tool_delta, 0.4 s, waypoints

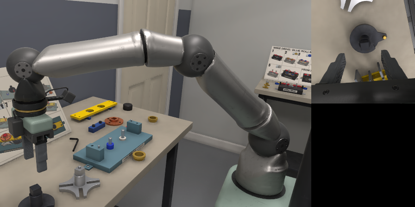R -256 358 562, 0 100 0, 71 0 -70, 60. Camera 1360, 3 33 94, 100 -8 0

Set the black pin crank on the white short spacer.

R496502533500499498490
